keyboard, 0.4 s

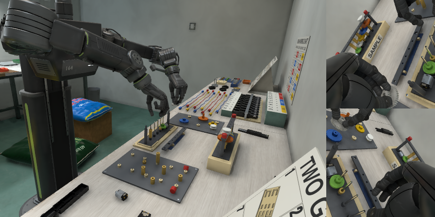R -9 270 728, 0 100 0, 100 0 8, 18, tips 12 24 105, 20 55 106, 5 55 105, -9 33 56, -18 33 50. L 66 262 867, 0 100 0, -54 0 84, 6, tips 12 -30 104, 20 -48 105, 5 -49 105, -9 -35 50, -18 -34 45. Base. Camera 377, 2 33 95, 100 -6 0

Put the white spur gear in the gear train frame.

R> a15 r7 s39 q2 L> a21 f3 s33 q2 x6
